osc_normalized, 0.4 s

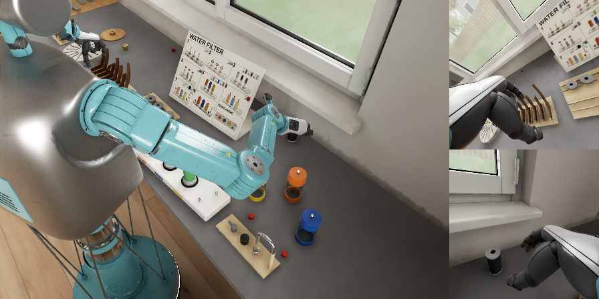R 565 -482 127, 53 19 -83, 33 -95 0, 64, tips 15 7 124, 24 86 125, 6 86 125. L 489 328 234, 0 0 -100, -100 0 0, 50, tips 15 -2 124, 15 -90 125, 6 -44 74. Base. Camera -314 -656 948, 61 31 -73, 46 -89 0

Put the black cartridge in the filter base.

[0.252, 0.020, -0.186, 0.009, -0.011, -0.039, -0.33, 0.000, 0.000, 0.000, 0.000, 0.000, 0.000, 0.000, 0.000, 0.000, 0.000, 0.000, 0.000, 0.000, 0.000, 0.000, -0.04, 0.000, 0.000, 0.000, 0.000, 0.000, 0.000, 0.000, 0.000, 0.000, 0.000, 0.000, 0.000]
